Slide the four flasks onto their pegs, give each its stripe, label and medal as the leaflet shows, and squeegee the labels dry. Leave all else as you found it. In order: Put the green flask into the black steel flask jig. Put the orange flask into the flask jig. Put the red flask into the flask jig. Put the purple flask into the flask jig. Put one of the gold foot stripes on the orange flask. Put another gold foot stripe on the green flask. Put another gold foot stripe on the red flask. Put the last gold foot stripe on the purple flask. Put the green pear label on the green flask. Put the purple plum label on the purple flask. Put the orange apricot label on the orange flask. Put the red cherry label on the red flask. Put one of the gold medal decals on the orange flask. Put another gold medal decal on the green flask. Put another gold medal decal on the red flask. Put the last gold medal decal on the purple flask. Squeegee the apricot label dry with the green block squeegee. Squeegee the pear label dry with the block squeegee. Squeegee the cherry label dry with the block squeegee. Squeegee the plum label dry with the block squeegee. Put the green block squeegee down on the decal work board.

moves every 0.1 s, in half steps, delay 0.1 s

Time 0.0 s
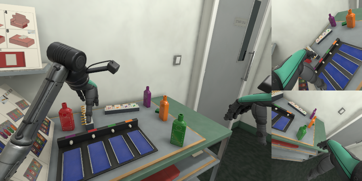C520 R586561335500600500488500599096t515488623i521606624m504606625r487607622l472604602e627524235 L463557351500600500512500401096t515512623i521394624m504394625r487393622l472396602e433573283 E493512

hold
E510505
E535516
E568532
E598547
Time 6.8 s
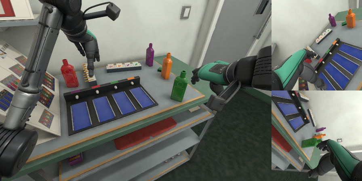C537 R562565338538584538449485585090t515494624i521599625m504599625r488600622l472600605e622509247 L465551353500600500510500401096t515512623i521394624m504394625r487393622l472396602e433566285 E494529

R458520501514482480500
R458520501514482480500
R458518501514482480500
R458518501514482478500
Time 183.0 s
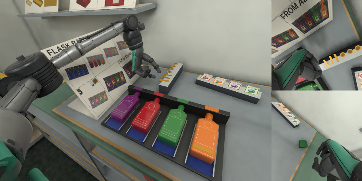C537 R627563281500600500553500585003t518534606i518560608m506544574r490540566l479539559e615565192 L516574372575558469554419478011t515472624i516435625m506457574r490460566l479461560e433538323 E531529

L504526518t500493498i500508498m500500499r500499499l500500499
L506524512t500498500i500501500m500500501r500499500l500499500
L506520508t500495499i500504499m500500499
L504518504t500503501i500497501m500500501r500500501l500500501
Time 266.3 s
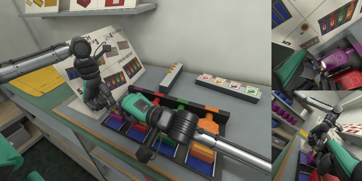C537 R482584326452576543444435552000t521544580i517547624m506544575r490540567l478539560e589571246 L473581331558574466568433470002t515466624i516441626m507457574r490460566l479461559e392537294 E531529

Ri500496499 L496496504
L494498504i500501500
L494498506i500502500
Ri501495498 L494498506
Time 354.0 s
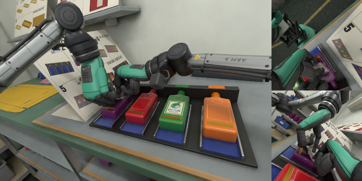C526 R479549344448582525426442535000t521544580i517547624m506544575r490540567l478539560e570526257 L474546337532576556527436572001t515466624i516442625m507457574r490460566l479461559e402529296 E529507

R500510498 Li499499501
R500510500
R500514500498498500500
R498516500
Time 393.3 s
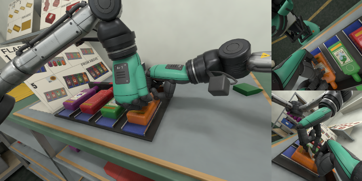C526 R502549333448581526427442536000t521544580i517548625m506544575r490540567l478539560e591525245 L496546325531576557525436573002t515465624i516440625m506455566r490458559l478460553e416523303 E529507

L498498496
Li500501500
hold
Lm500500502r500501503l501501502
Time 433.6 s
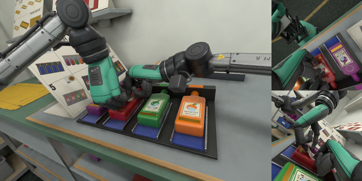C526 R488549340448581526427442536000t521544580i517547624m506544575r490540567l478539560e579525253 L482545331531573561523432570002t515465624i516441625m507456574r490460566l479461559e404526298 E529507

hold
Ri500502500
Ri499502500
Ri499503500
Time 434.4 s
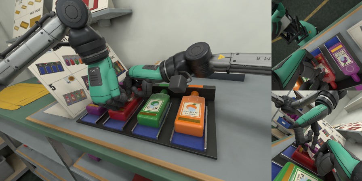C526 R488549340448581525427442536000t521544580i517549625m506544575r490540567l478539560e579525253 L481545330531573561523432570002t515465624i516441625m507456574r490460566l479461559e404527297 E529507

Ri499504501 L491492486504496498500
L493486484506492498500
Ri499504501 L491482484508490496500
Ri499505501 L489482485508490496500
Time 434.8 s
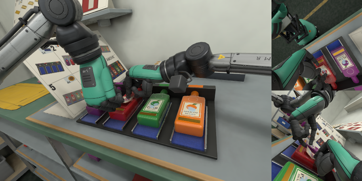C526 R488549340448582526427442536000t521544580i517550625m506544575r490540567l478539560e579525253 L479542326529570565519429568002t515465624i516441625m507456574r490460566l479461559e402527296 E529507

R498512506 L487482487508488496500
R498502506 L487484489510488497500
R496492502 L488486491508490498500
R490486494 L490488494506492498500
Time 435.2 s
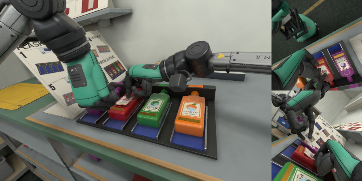C526 R488549340448582525427443537000t521544580i517549625m506544575r490540567l478539560e579524253 L476538323526564572511424564002t515465624i516441625m507456574r490460566l479461559e399526293 E529507

R487484483 L492488494506494498500e491494490
R489492481i500499500 L494490494506496498500
R493502484 L496492494504496498500
R496516492i500499500
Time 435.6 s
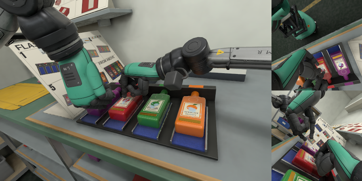C526 R485547337449582525427443537000t521544580i517549625m506544575r490540567l478539560e579522252 L474536322524561576507421561002t515465624i516441625m507456574r490460566l479461559e397526291 E529507

R500518498i500499500
R500516498
R500510496
hold
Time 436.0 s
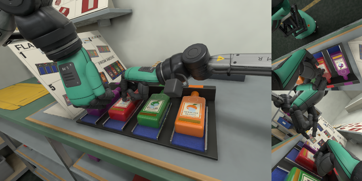C526 R485549336448582526427442537000t521544580i517550625m506544575r490540567l478539560e580523252 L474536322523560576507421561002t515465624i516441625m507456574r490460566l479461559e397526291 E529507

hold
R498508500
R498504500i501496499
R498496502
R496490498i501495498
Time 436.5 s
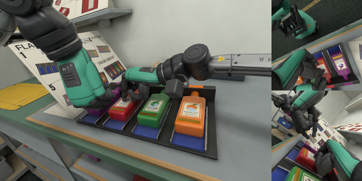C526 R485549336448582526427442537000t521544580i517551625m506544575r490540567l478539560e581523251 L474536322523561576507421561002t515465624i516441625m507456574r490460566l479461559e397526291 E529507

R495486490i501495498
R493488482i500498499
R491496478i499502501
R493504480
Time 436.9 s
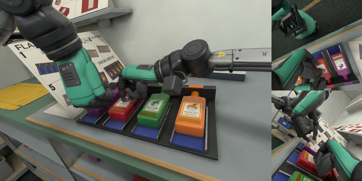C526 R484547333449582525427443537000t521544580i518545623m506544575r490540567l478539560e581520251 L474536322523561576507421561002t515465624i516441625m507456574r490460566l479461559e397526291 E529507

R497512488
R498516496
R498516500
R500512500
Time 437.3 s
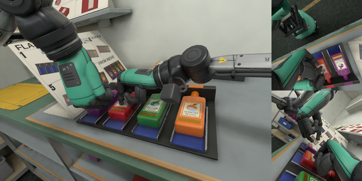C526 R483549331448582526427442537000t521544580i517548625m506544575r490540567l478539560e582520250 L474536322523561576507421561002t515465624i516441625m507456574r490460566l479461559e397526291 E529507

hold
R500510502
R500510504
Ri500498499
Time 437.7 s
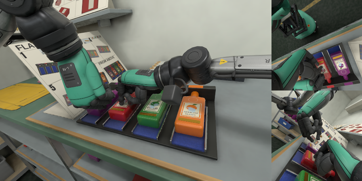C526 R483549331448582526427442537000t521544580i517550625m506544575r490540567l478539560e582521250 L474536322523561576507421561002t515465624i516441625m507456574r490460566l479461559e397526291 E529507

R500510506i501497499
R500508506
R500500506
R500490504i500496499
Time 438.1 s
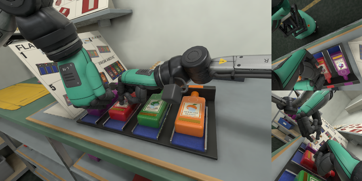C526 R483549332448582525427442537000t521544580i518549625m506544575r490540567l478539560e582521250 L474536322523561576507421561002t515465624i516441625m507456574r490460566l479461559e397526291 E529507

R500480502i500496499
R500476500i500499500
Ri500501500
Ri500502501
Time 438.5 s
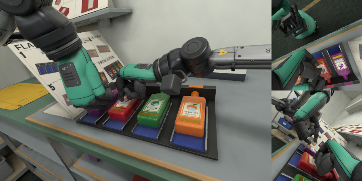C526 R483545332449582525427443537000t521544580i518546624m506544575r490540567l478539560e581519250 L474536322523561576507421561002t515465624i516441625m507456574r490460566l479461559e397526291 E529507

R500500500
hold
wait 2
L498498496
hold
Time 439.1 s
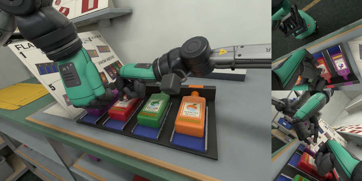C526 R483545332449582525427443537000t521544580i518547624m506544575r490540567l478539560e581518250 L474536322523561576507421561002t515465624i516441625m507456574r490460566l479461559e397526291 E529507

L500498498
hold
hold
R502498498
R514492493
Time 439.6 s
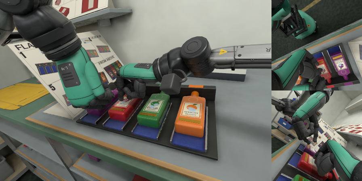C526 R483545332449582525427443537000t521544580i518547624m506544575r490540567l478539560e581518250 L474535322523561576507421561002t515465624i516441625m507456574r490460566l479461559e397525291 E529507

R527482485
R539476480
R549474474
R558482465
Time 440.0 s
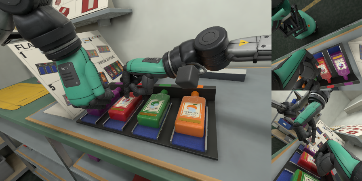C526 R490541328449582526427443537000t521544580i518547624m506544575r490540567l478539560e586517246 L474535322523561576507421561002t515465624i516441625m507456574r490460566l479461559e397525291 E529507

R564488459
R568494455
R570498455
R570500455
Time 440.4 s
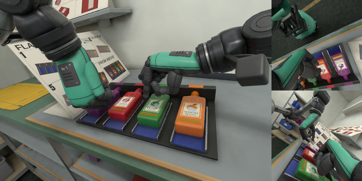C526 R504539319448582526427442537000t521544580i518547624m506544575r490540567l478539560e597516235 L474535322523561576507421561002t515465624i516441625m507456574r490460566l479461559e397525291 E529507

R570498455
R570498455
R568498455
R568500453
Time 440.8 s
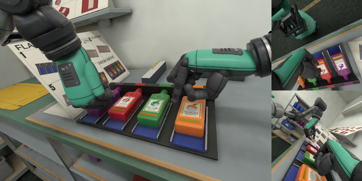C526 R519539308448582526427442537000t521544580i518547624m506544575r490540567l478539560e607518222 L474535322523561576507421561002t515465624i516441625m507456574r490460566l479461559e397526291 E529507

R570500451
R570502453
R570502455
R568500455
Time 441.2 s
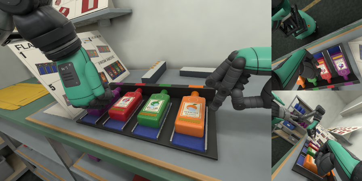C526 R533539298449582526427442537000t521544580i518547624m506544575r490540567l478539560e614522207 L474535322523561576507421561002t515465624i516441625m507456574r490460566l479461559e397526291 E529507

R568500453
R569504449
R569506449
R567504449
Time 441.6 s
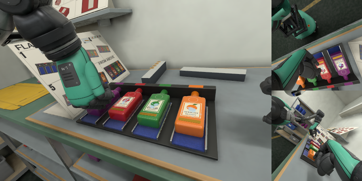C526 R548540287449582526427442537000t521544580i518547624m506544575r490540567l478539560e618528192 L474535322523561576507421561002t515465624i516441625m507456574r490460566l479461559e397526291 E529507

R565502451
R558504455
R552504457
R546504462
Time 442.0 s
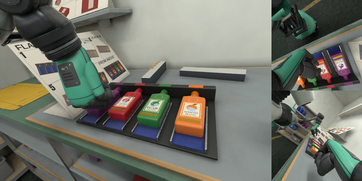C526 R561540276448582526427442537000t521544580i518547624m506544575r490540567l478539560e617533178 L474535322523561576507421561002t515465624i516441625m507456574r490460566l479461559e397526291 E529507

R540502470
R533502476
R525500481
R515500489
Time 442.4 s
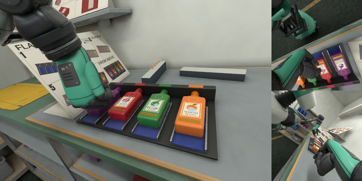C526 R568541269448582526427442537000t521544580i518547624m506544575r490540567l478539560e616536171 L474535322523561576507421561002t515465624i516441625m507456574r490460566l479461559e397525291 E529507

hold
hold
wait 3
R498500500
hold
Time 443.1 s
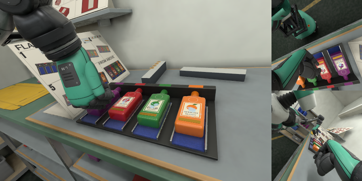C526 R570541268449582525427443537000t521544580i518547624m506544575r490540567l478539560e616536170 L474535322523561576507421561002t515465624i516441625m507456574r490460566l479461559e397525291 E529507

hold
hold
R498494500 L500492496
R498476498e498486498 L498474494502500500500e511502515
R498458496502500500500e496472498 L498458496e525508527
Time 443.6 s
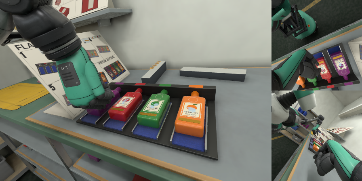C526 R569541268449582525427443537000t521544580i518547624m506544575r490540567l478539560e616536170 L474535321523561576507421561002t515465624i516441625m507456574r490460566l479461559e397525291 E529507

R498460496e496466498 L498462498e529512525
R498474498e498472500 L500474500e519504513
R500480502e498478502 L500478502e510490500
R502484504498500500500e498484504 L502484502e504484494
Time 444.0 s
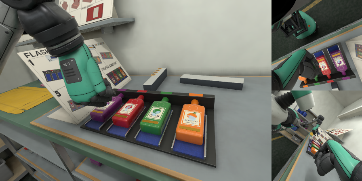C524 R570540270449582526427442537000t521544580i518547624m506544575r490540567l478539560e617537172 L476534324524560576507420560002t515465624i516441625m507456574r490460566l479461559e404533299 E529507

R502496504e498500508 L502496502e496484490
Re500524508 Le494490492
L500504502498500500500
R502504502
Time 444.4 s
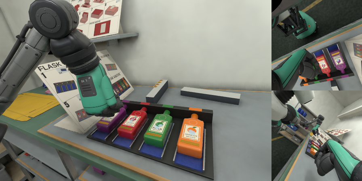C522 R573547275449582526427443537000t521544580i518547624m506544575r490540567l478539560e618545177 L479541329524560576507420560002t515465624i516441625m507456574r490460566l479461559e406539303 E529507

L500496500500500500500
hold
L502498500502498498500
L508498508502496496500
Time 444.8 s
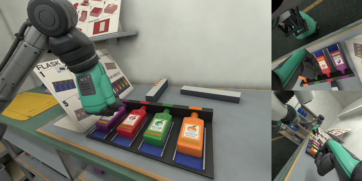C522 R573546274449582526427443537000t521544580i518547624m506544575r490540567l478539560e618546177 L478540329524561576507421561002t515465624i516441625m507456574r490460566l479461559e406538302 E529507

L515498519504494490500
L521496527509490484500e500498500
L527494533511486480500e500496500
L532490541513482476500e504498502
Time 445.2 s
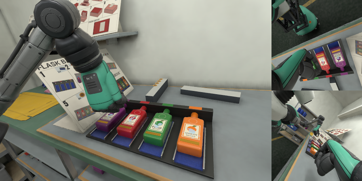C522 R573546274449582526427443537000t521544580i518547624m506544575r490540567l478539560e618546177 L482539332524556579499419558002t515465624i516441625m507456574r490460566l479461559e406538302 E529507

L538486552515480471500e504498502
L540484562519480467500e502498500
L541478570523478463500e504500502
L545470576526478459500e504498502
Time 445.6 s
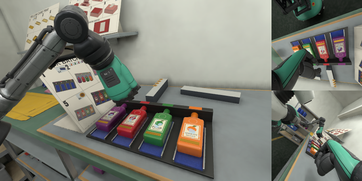C522 R573547274449582526427443537000t521544580i518547624m506544575r490540567l478539560e618546177 L490537344522543588473416548002t515465624i516441625m507456574r490460566l479461559e408538304 E529507

L545466580528480457500e506500504
L543456582534484455500e504500502
L543450582536488455500e504500502
L541442578540492454500e504498502
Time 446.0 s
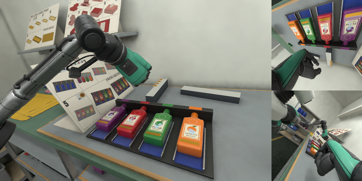C522 R573547274449582526427443537000t521544580i518547624m506544575r490540567l478539560e618546177 L500529361517519597442423525002t515465624i516441625m507456574r490460566l479461559e410538305 E529507

L541440570542498456500e504500502
L542440560544506458500e506502504
L544436546546512462500e504498502
L547446530545520468500e506502504
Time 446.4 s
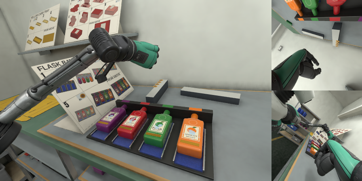C522 R573547275449582526427443537000t521544580i518547624m506544575r490540567l478539560e618546177 L510515377515486598418443504002t515465624i516441625m507456574r490460566l479461559e412538306 E529507

L552450512545530476500e506498504
L556470496543536484500e506500504
L559484482538542491500e508498504
L561502468536548503500e510496504
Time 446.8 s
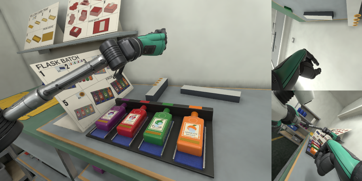C522 R573546274449582526427443538000t521544580i518547624m506544575r490540567l478539560e618546177 L521503379526453584409459506002t515465624i516441625m507456574r490460566l479461559e413536307 E529507

L562520456534550513500e512496506
L564530446533552523500e516490507
L562542444533552533500e522484509
L552548446532548545500e526476509
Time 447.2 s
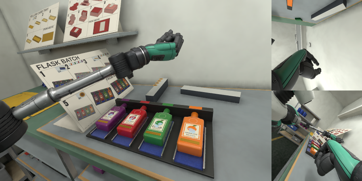C522 R573546274449582526427443538000t521544580i518547624m506544575r490540567l478539560e618546177 L536506369556439555418449527002t515465624i516441625m507456574r490460566l479461559e416536308 E529507

L540564454530542553500e528476509
L525572469528534559500e530470509
L509580484524526563500e530468507
L492584500519518567500e528472505
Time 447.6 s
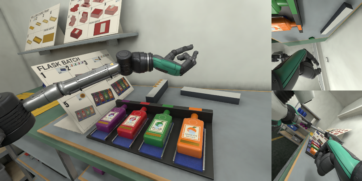C522 R573546275449582526427443537000t521544580i518547624m506544575r490540567l478539560e618546177 L545520358588457519453418532001t515465624i516441625m507456574r490460566l479461559e422531310 E529507

L474572511517510567500e526468501
L459572522513502565500e524472501
L451558530512498561500e524472501
L447552534510494556500e522478501
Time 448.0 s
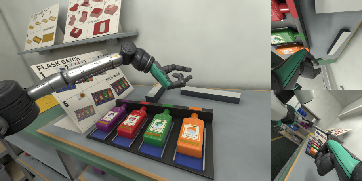C522 R573547275449582526427443537000t521544580i518547624m506544575r490540567l478539560e618546177 L541540360600502507500402520001t515465624i516441625m507456574r490460566l479461559e427525310 E529507

L445538536508490550500e518480499
L447524532508488542500e514482499
L451518524507488536500e512486498
L459508520505490528500e512486498
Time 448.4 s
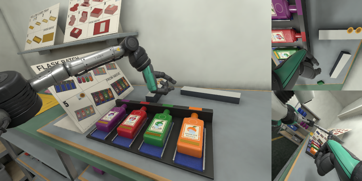C522 R573547275449582526427443538000t521544580i518547624m506544575r490540567l478539560e618546177 L528550368592537515536408514001t515465624i516441625m507456574r490460566l479461559e431521310 E529507

L469506515503492520500e508494500
L484500509504494512500
L494500504502498506500
L498502500
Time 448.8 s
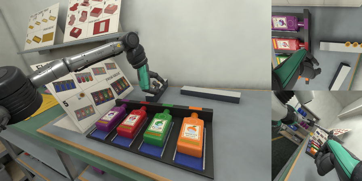C522 R573546274449582526427443537000t521544580i518547624m506544575r490540567l478539560e618546177 L521552372583551522549414513001t515465624i516441625m507456574r490460566l479461559e432519310 E529507

hold
hold
hold
B502502500
B508507500
